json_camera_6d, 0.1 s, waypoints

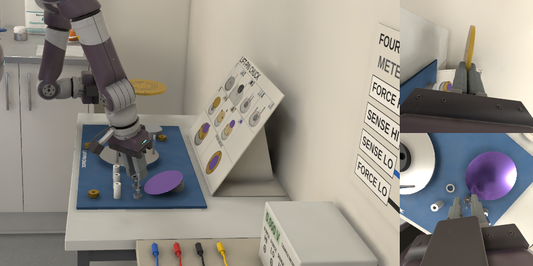R -152 93 1403, 13 80 59, 82 25 -52, 22. L -247 -145 1826, 95 -3 32, 8 -93 -35, 8. Base. Camera 642, 8 -93 -35
{"right": {"position": [-0.152, 0.093, 1.403], "rotation": [0.561, -0.550, 0.618, 0.818, 0.254, -0.517], "gripper": 0.022}, "left": {"position": [-0.247, -0.145, 1.826], "rotation": [-0.308, -0.358, 0.882, 0.084, -0.933, -0.350], "gripper": 0.008}, "base": [0.000, 0.000, 0.000]}

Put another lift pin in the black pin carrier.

{"right": {"position": [-0.152, 0.093, 1.403], "rotation": [0.552, -0.551, 0.625, 0.824, 0.248, -0.509], "gripper": 0.000}, "left": {"position": [-0.247, -0.146, 1.826], "rotation": [-0.307, -0.357, 0.882, 0.083, -0.934, -0.348], "gripper": 0.000}, "base": [0.000, 0.000, 0.000]}
